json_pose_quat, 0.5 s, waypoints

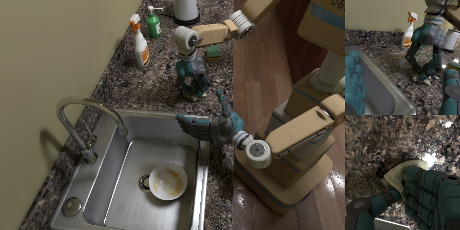R 501 -347 914, -8 3 -100, -94 34 9, 3, tips 0 -13 175, 43 16 181, 14 16 181, -14 16 181, -43 16 181. L 594 -168 990, -1 -99 -11, -97 -2 23, 156, tips 0 97 180, 43 -93 183, 14 -93 183, -14 -93 183, -43 -93 183. Camera 974 258 1650, -32 -56 -77, -81 58 -8
{"right": {"position": [0.501, -0.347, 0.914], "rotation": [0.025, 0.573, -0.818, -0.038], "gripper": 0.003, "thumb": [0.000, -0.013, 0.175], "index": [0.043, 0.016, 0.181], "middle": [0.014, 0.016, 0.181], "ring": [-0.014, 0.016, 0.181], "little": [-0.043, 0.016, 0.181]}, "left": {"position": [0.594, -0.168, 0.990], "rotation": [0.524, 0.582, -0.464, 0.414], "gripper": 0.156, "thumb": [0.000, 0.097, 0.180], "index": [0.043, -0.093, 0.183], "middle": [0.014, -0.093, 0.183], "ring": [-0.014, -0.093, 0.183], "little": [-0.043, -0.093, 0.183]}}

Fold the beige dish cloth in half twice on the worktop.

{"right": {"position": [0.495, -0.345, 0.914], "rotation": [0.024, 0.573, -0.818, -0.036], "gripper": 0.000, "thumb": [0.000, -0.003, 0.172], "index": [0.043, 0.009, 0.180], "middle": [0.014, 0.009, 0.180], "ring": [-0.014, 0.009, 0.180], "little": [-0.043, 0.009, 0.180]}}
